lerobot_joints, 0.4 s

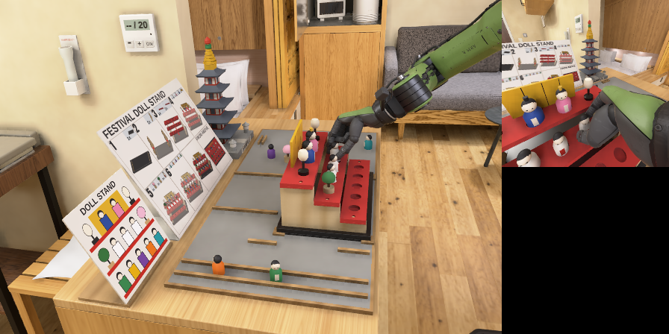R joints -18 54 134 -97 132, 398 -421 128, 57 -6 -82, -7 -100 3, 9, tips 15 31 124, 15 65 126, 7 44 68, -10 41 61. Torso joints 791. Base. Camera 1079 317 592, -46 -77 -45, -84 54 -7
{"j1.pos": -18.3, "j2.pos": 54.0, "j3.pos": 133.5, "j4.pos": -97.2, "j5.pos": 132.5, "grip.pos": 9, "thumb_x.pos": 15.0, "thumb_y.pos": 30.6, "thumb_z.pos": 124.2, "index_x.pos": 14.9, "index_y.pos": 64.9, "index_z.pos": 125.8, "middle_x.pos": 6.7, "middle_y.pos": 44.2, "middle_z.pos": 68.0, "ring_x.pos": -9.7, "ring_y.pos": 41.1, "ring_z.pos": 60.8, "t1.pos": 790.6, "forward.pos": 0.0, "left.pos": 0.0, "turn_left.pos": 0.0}

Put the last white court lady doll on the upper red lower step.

{"j1.pos": -17.7, "j2.pos": 52.5, "j3.pos": 132.7, "j4.pos": -97.0, "j5.pos": 131.4, "grip.pos": 0, "thumb_x.pos": 15.9, "thumb_y.pos": 35.2, "thumb_z.pos": 123.0, "index_x.pos": 15.5, "index_y.pos": 59.8, "index_z.pos": 124.7, "middle_x.pos": 6.6, "middle_y.pos": 44.1, "middle_z.pos": 68.7, "ring_x.pos": -9.8, "ring_y.pos": 40.5, "ring_z.pos": 60.8, "t1.pos": 790.6, "forward.pos": 0.0, "left.pos": 0.0, "turn_left.pos": 0.0}
